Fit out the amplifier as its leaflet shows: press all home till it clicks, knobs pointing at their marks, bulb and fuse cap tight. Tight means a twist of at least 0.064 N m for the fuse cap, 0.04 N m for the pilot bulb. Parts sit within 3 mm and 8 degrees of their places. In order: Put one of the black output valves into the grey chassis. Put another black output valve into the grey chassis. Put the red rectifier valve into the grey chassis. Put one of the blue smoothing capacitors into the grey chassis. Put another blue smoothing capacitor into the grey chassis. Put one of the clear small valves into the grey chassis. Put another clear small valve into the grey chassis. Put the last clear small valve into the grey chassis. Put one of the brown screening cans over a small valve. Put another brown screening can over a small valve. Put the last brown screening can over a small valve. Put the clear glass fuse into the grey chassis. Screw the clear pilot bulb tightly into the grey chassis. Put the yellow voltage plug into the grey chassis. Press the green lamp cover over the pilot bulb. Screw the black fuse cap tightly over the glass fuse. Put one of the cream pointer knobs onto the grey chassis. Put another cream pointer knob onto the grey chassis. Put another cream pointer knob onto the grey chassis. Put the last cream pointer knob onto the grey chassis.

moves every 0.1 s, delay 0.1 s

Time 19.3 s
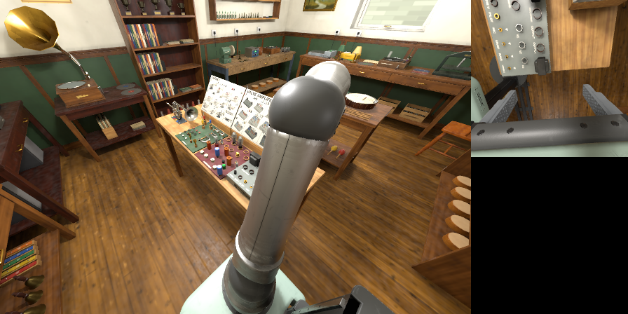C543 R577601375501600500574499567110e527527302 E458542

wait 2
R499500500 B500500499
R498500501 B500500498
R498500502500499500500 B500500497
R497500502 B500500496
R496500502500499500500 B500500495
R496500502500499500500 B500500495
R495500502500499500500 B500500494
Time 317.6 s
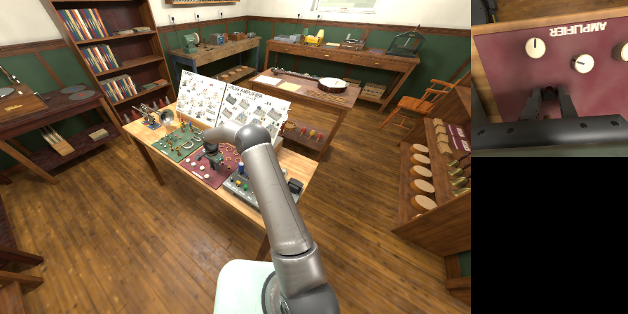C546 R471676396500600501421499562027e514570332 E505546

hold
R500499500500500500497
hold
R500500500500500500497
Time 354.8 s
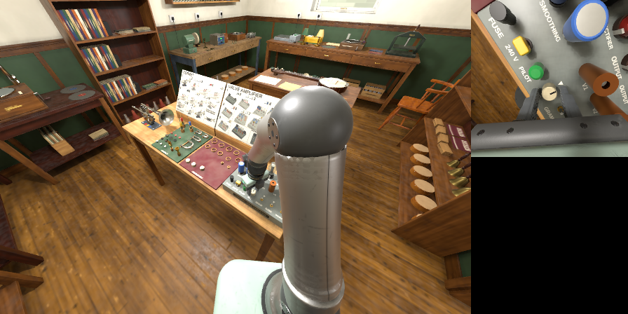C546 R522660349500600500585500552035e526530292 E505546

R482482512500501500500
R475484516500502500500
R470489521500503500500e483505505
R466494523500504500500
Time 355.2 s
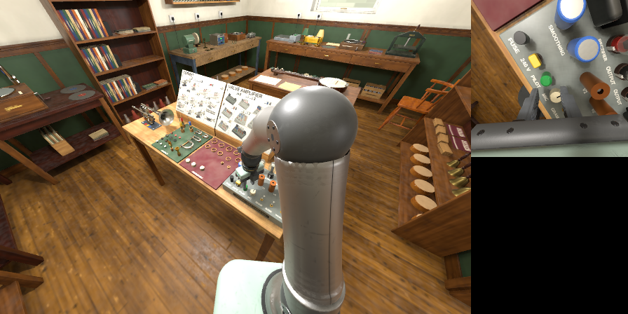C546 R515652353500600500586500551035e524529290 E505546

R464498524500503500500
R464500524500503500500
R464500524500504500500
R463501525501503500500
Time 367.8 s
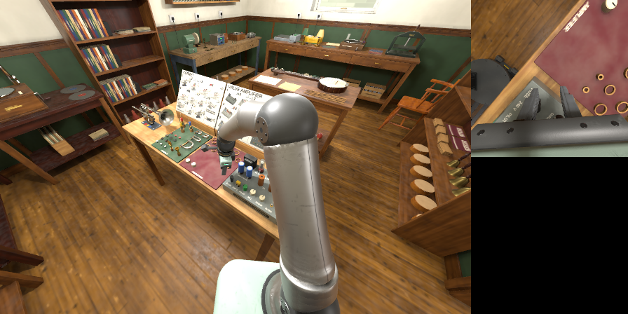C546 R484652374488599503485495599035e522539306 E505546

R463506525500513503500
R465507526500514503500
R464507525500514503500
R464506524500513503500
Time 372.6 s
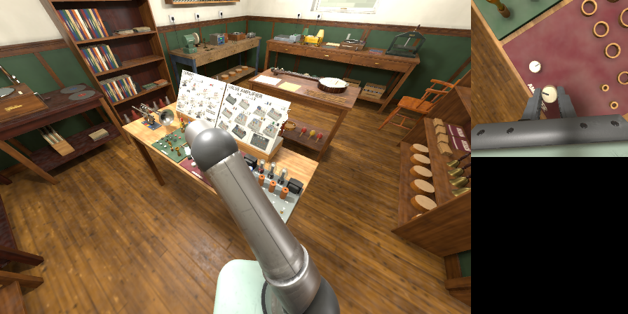C546 R453659394490597524591499542025e491558310 E505546

R532493478499518499500
R531494478499518499500
R531494478500518500500
R532494478500518500500
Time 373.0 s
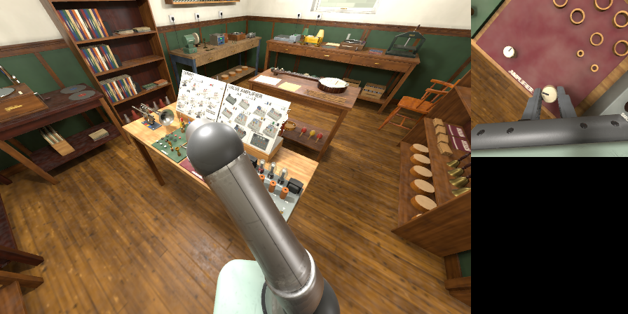C546 R468656385497597525599499516025e493548300 E505546

R531494477500517499500
R530494477500517499500
R530495477500518500500e501489479
R530496479499518500500
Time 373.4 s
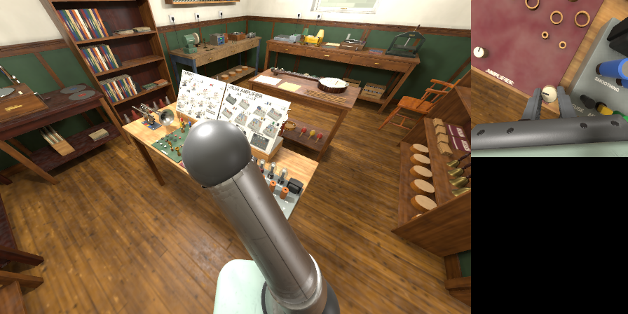C546 R482653375504596526599499489025e495541290 E505546

R530497480499518500500
R531498481500518500500
R530500480500517499500
R529500479500517499500
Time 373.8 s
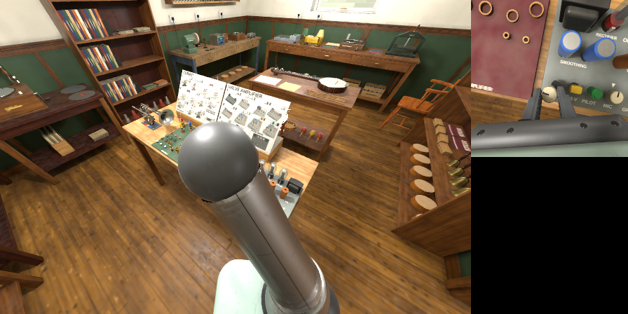C546 R495652365510597524592500462025e497537283 E505546

R530500479500518500500
R530500479499518500500
R528501480499518500500
R527501481500518499500
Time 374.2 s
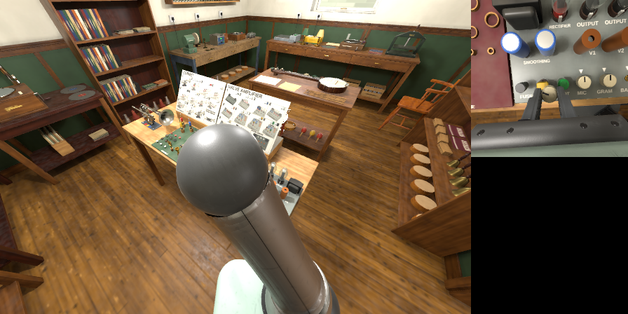C546 R509652356516597519579499438025e499534278 E505546

R527500481500517499500
R527499481500517500500
R527500482500518500500e499499493
R525501483500518500500e496501495
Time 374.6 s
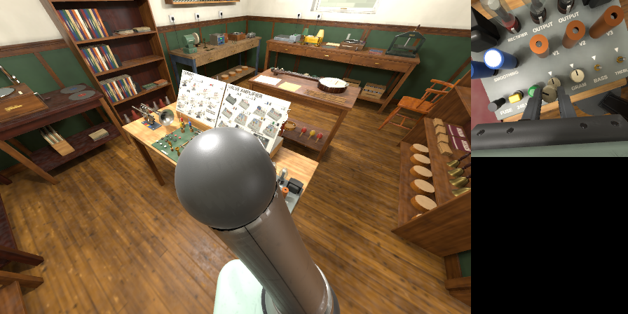C546 R521652348521597515559500419025e500532274 E505546

R525501483499518500500
R525500483499518500500
R524501483500518499500
R523501483500517499500
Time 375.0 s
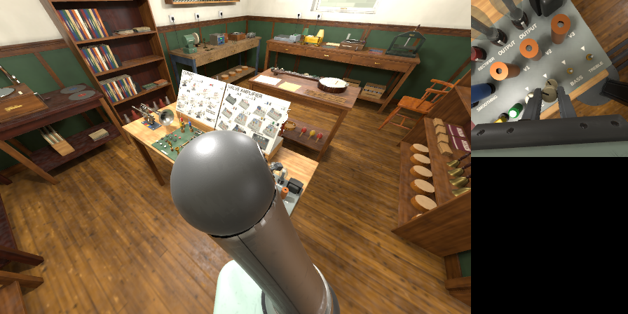C546 R532652340524597508534499406025e499532272 E505546

R524501483500517500500
R525502483500518500500
R524502483500518500500
R522502484500517500500
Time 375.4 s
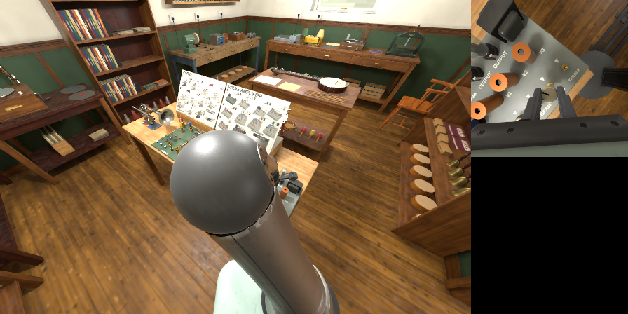C546 R543653332525597501508499400025e499532273 E505546

R520505486500515500500
R517508488499513499500
R512510492500510499500
R508511495500506500500
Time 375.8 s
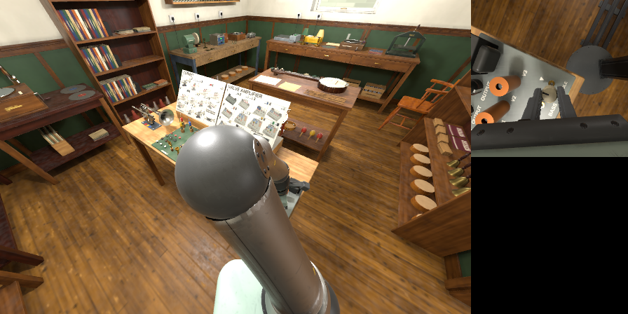C546 R551656326525597495485499401025e499534277 E505546

R504508497500503500500
R501505499500501500500
hold
hold
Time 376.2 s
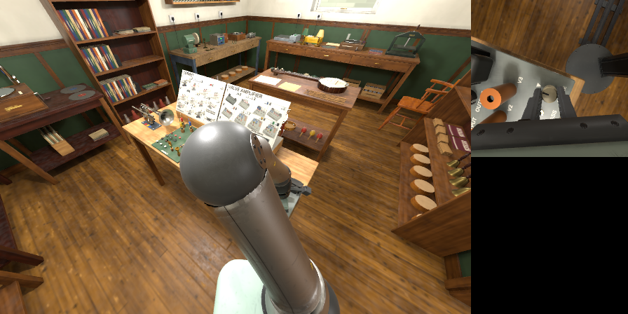C546 R553659325525597494481499402025e499535281 E505546

R500500500
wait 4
R500501500
R501502501
R501503501
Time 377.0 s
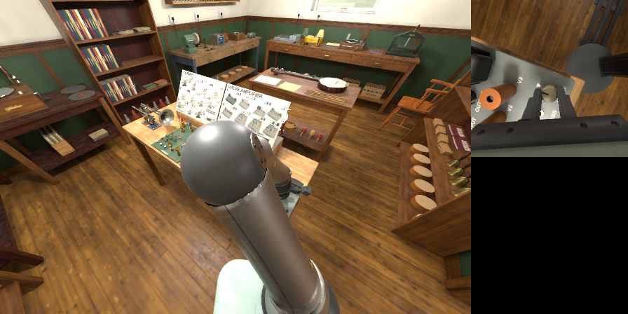C546 R553659325525597494481499402025e499535281 E505546

R500504500
R500505500
R500506500500500501500
R500506500
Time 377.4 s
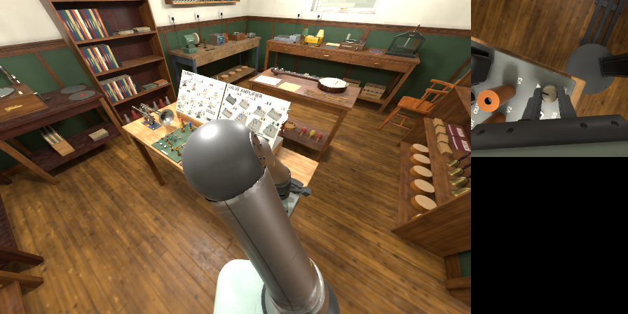C546 R553661326525597494481499402025e499536283 E505546

R501504500
R501504500
R500504500
R500504500
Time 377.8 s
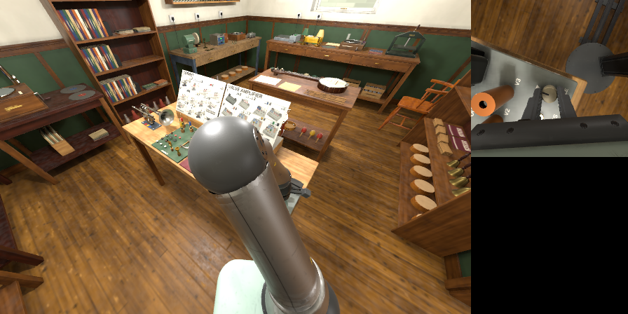C546 R553663325524597494481499402025e500536285 E505546

R500505500
hold
R501506500
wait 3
R501505500
R501503500
R501502500
R500501500
R500499500
hold
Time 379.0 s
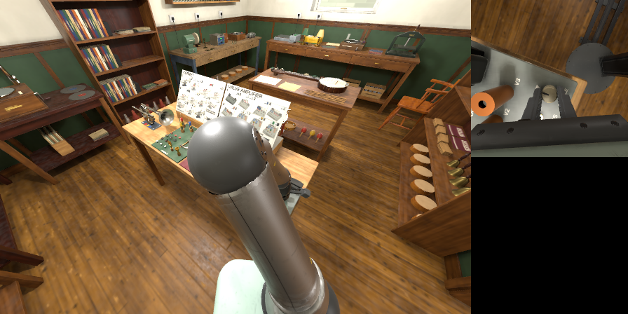C546 R553663325524597494481499402025e499536285 E505546

R500498500
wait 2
R500498500500500500514
R500498500500500500510
hold
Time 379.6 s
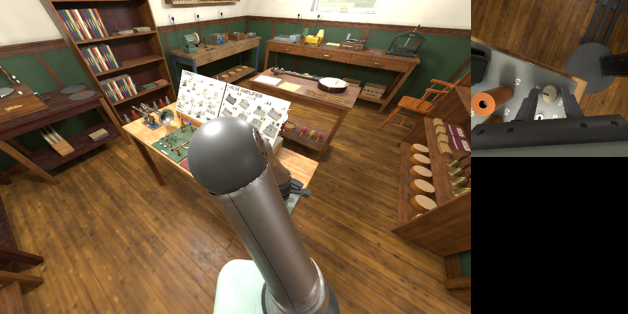C546 R553662325524597494481499402039e499536285 E505546

hold
R500499500
R500496499
R498492500500499500500
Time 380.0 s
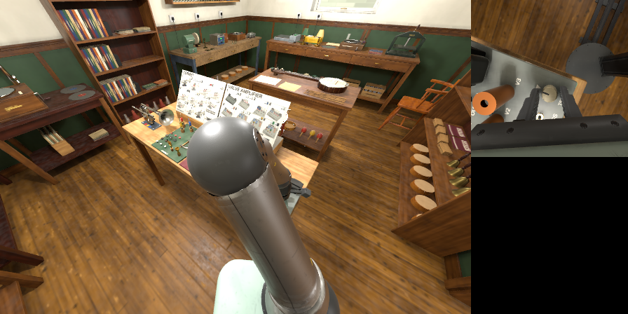C546 R553662325524597494481499402035e499536284 E505546

R497487502500498500500
R492484506499495500500
R486483509499492501500
R479485514499489501500
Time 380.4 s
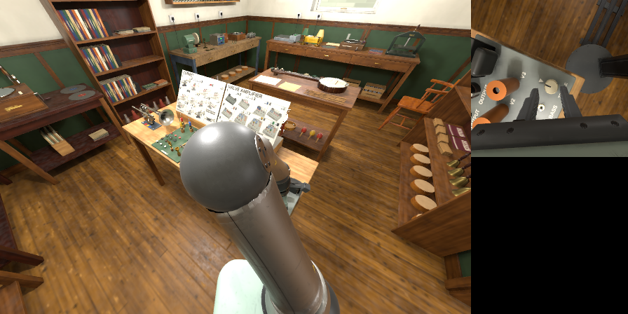C546 R550656327524597495487498401035e499534279 E505546

R473489520499487501500
R468494524499485501500
R466497525499485501500
R465499525499485502500
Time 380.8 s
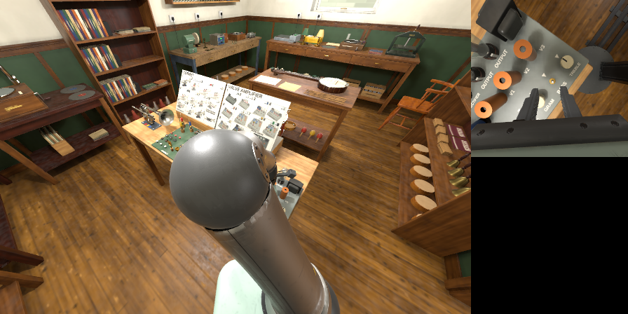C546 R538651336523597499508497400035e498533274 E505546

R464500524499485502500
R465500524499486502500
R465500525499486502500
R466500526499485502500
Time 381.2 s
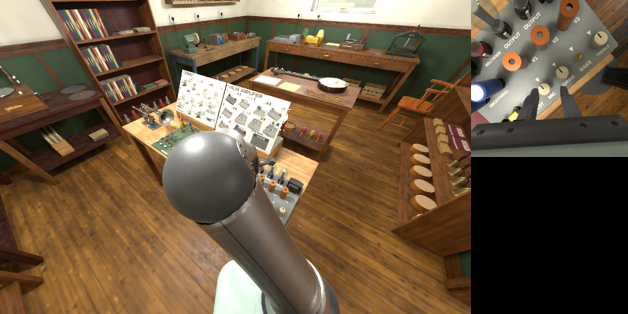C546 R522651347521598502530495405035e495536277 E505546

R465500525499485501500
R464500524499485501500
R464500525499485502500e490511510
R465500525499486502500
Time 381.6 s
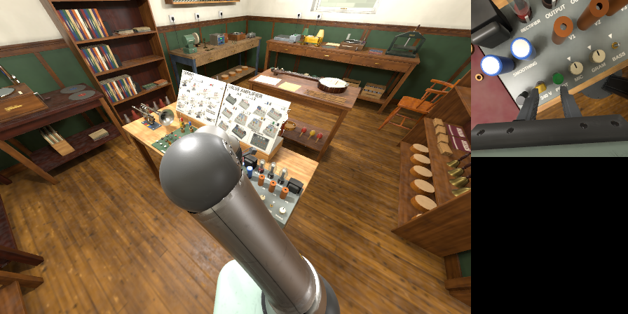C546 R508651357519598504549494413035e491539281 E505546

R464500525499486502500
R464501524499485502500
R465503524499484502500
R465504524500484502500
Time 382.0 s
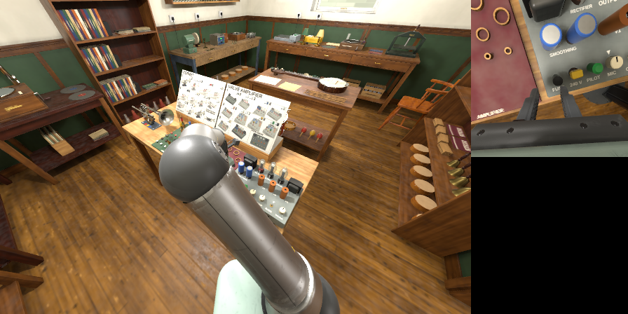C546 R490651369515599506569494428035e487545287 E505546

R465506524499484502500
R465507524499483502500
R465508524499483502500
R465507524499483502500
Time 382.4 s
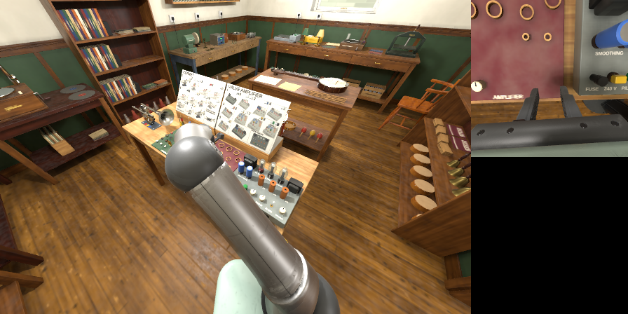C546 R474654380511599508586495448035e484552295 E505546

R465507525499483502500
R465508525499483502500
R465508525499483502500e494528522
R466509524499483502500e495531522
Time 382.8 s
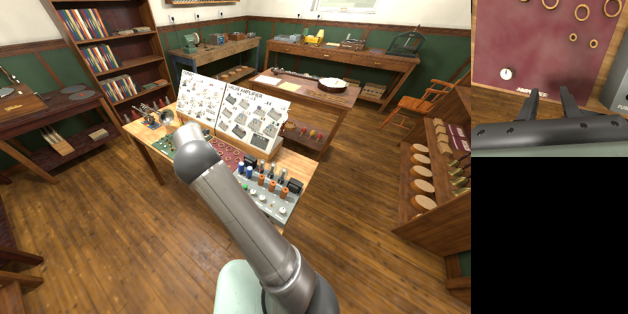C546 R458657391506599508596496473035e482562305 E505546

R468511523499484502500e497533523
R471515520499486502500e499535522
R474518517500488502500
R481522512500491502500
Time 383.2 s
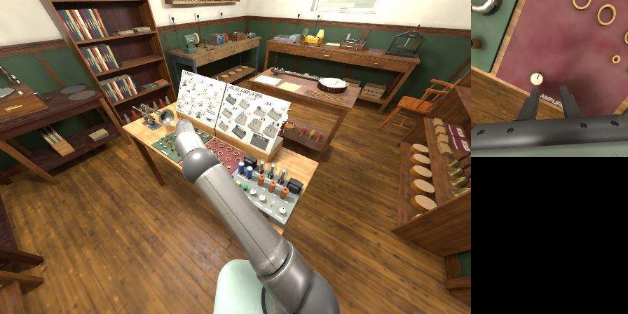C546 R444663400502600507600498496035e480578315 E505546

R489524507500495501500
R494522503500498501500
R498517501
R500511501
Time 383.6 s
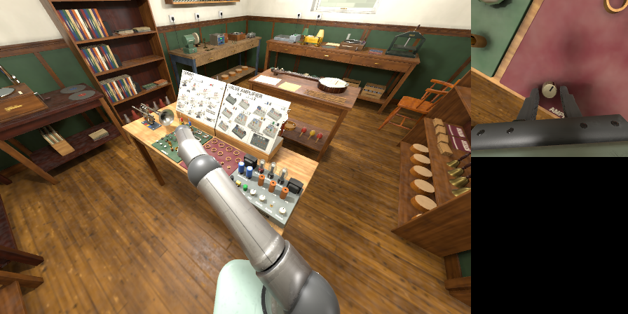C546 R440673403500600507600499503035e480589321 E505546

R500508500
R500504500
hold
hold
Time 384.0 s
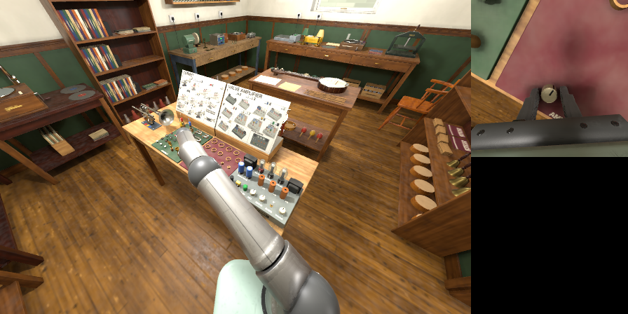C546 R440676403500600507600500503035e480591321 E505546

R500501500500500500492
hold
R499501500500500500492
hold
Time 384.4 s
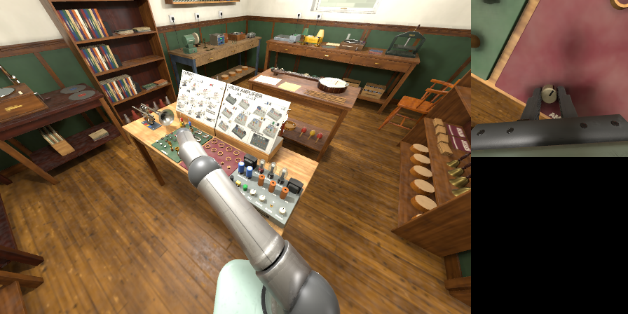C546 R440676403500600507600500503025e480591321 E505546

hold
hold
R500500500500500500492
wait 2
R500498500
R501495500
R502488498
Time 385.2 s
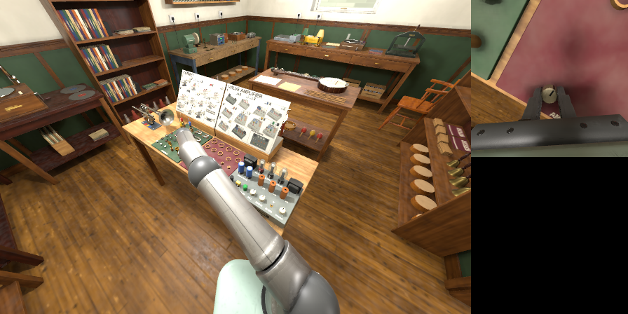C546 R440675403500600507600500503025e480591321 E505546

R504482496
R510478493
R516476490
R523478485
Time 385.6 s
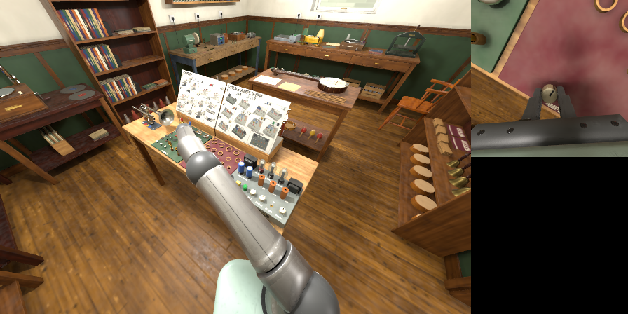C546 R443667401500600507600500503025e481584319 E505546

R528483480
R532488478
R534491477e509466480
R534492476
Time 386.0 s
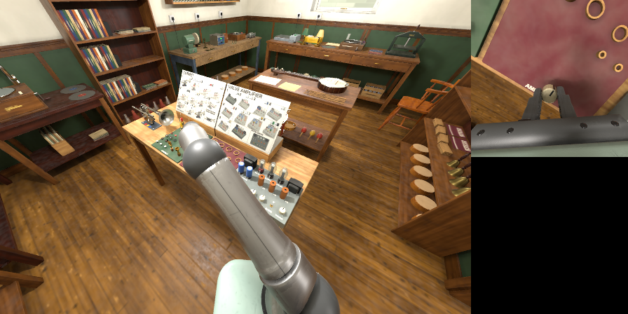C546 R456660392500600507600500503025e484566311 E505546

R533491476
R533491477
R533491476
R534491477
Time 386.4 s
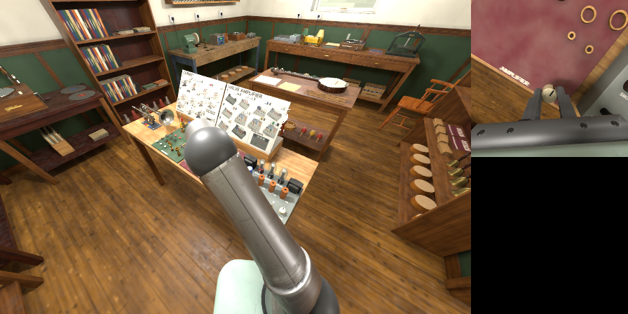C546 R471657381500600507600500503025e490552303 E505546

R535491478
R535493478
R534495477
R534496476500501500500
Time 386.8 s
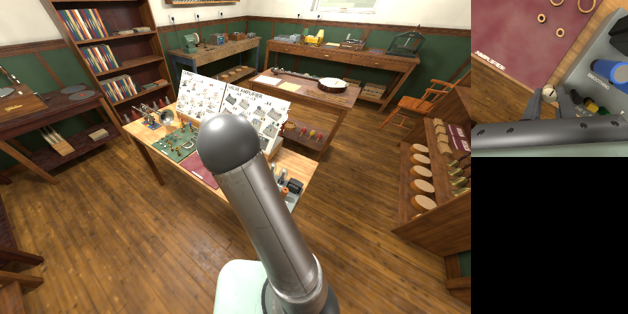C546 R486653371500600507600500503025e499542296 E505546

R535497475
R536499475e517486485
R537501476
R536500476
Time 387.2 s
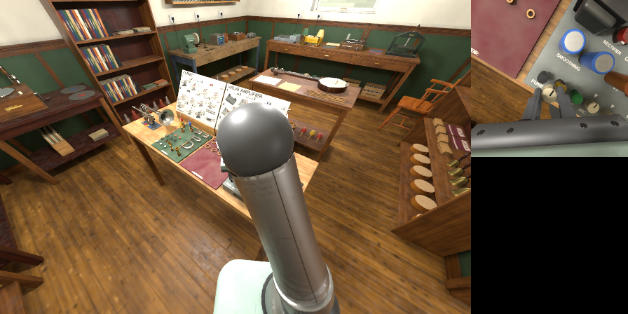C546 R502652360500600508600500502025e508534289 E505546

R536499477
R534500477
R534501477
R534501476
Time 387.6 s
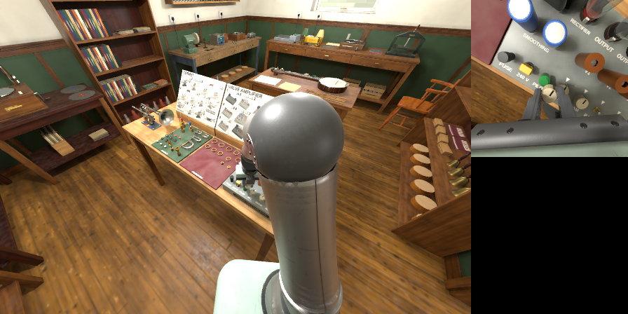C546 R518652350500600508600500502025e518528284 E505546

R534501475
R534502475
R534504477
R529507481499501499500
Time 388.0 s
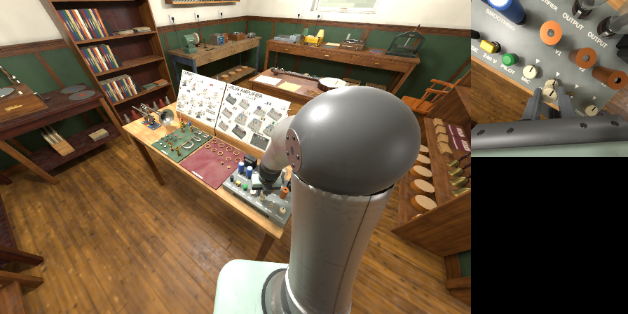C546 R533653339500600508600500502025e527524278 E505546

R522510485
R515511490
R509510494
R504508498
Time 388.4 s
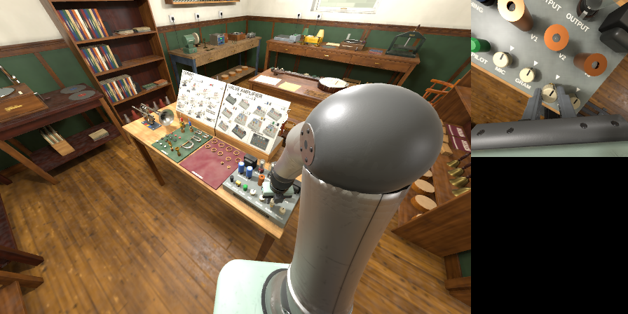C546 R542657333500600507600499501025e531524278 E505546

R500505500
hold
hold
R500500500
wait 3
R500501500
R500502500501500501500
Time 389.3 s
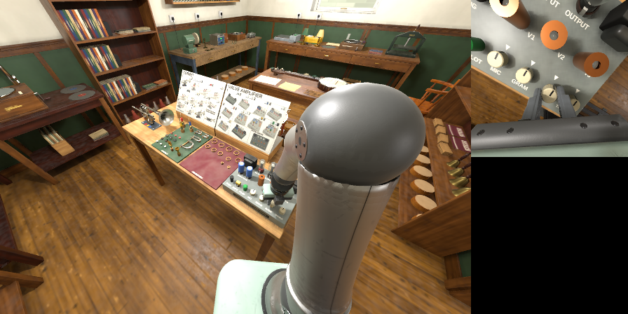C546 R542659333501600507600499501025e530525280 E505546

R500502500
R500503500
R499504501
R499505501
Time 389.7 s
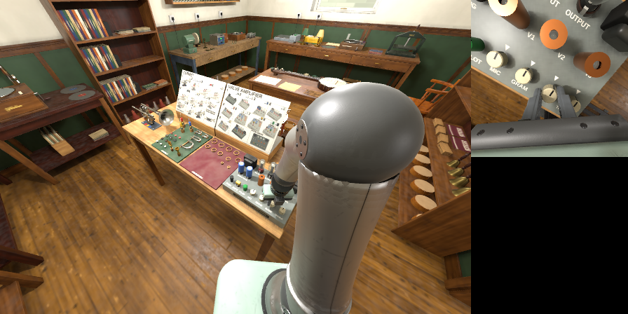C546 R542660333500600508600500501025e531525281 E505546

R500505500
R500504500
R499504500
R499504500
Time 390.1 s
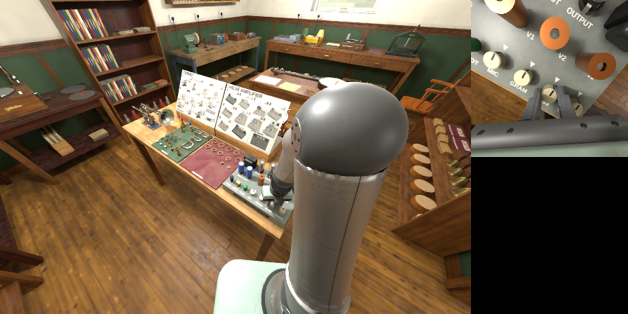C546 R542662333500600508600500501025e530526284 E505546

R500504501
R499505501
R499505500
R499506500
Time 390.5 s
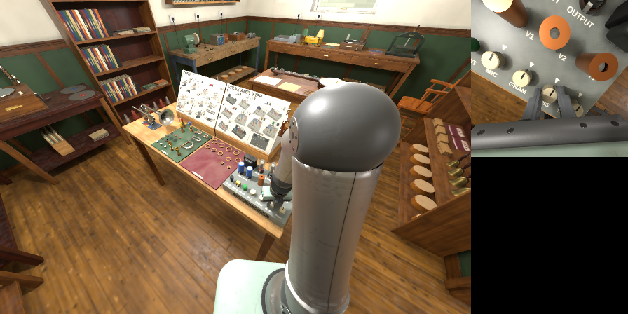C546 R542663334500600508600500501025e530526285 E505546

hold
R500507500
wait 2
R499506500
R499505500
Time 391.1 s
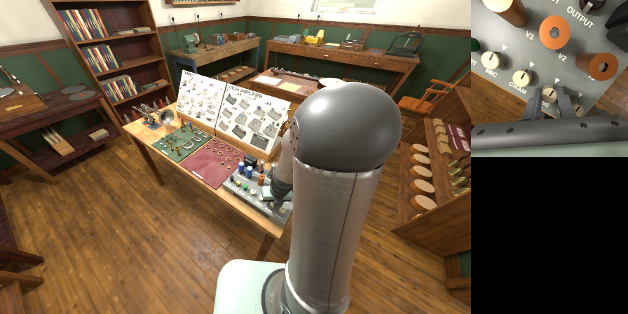C546 R542663334500600508600500501025e530526285 E505546

R499504500
R499502500
R499501500
R499500500
R499499500
R499498500
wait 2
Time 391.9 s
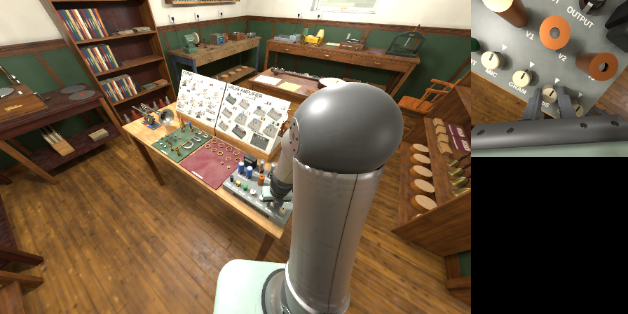C546 R542663333500600508600500501025e530526284 E505546

R499498500500500500515
R499498500500500500511
hold
hold
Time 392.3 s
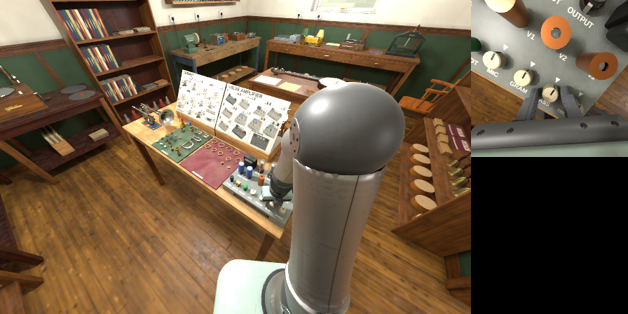C546 R542663333500600508600500501036e530526284 E505546

R500499500
R500496500
R500490501
R498484502499499500500
R493478503499496500500
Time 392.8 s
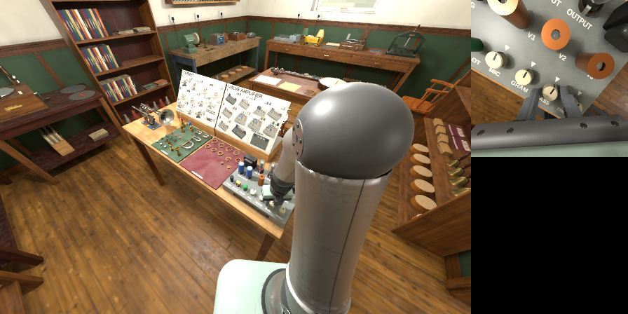C546 R542660334500600508600500501036e531525281 E505546

R488472505500494500500
R483469508499492500500
R479469512498490499500
R474473516499489499500
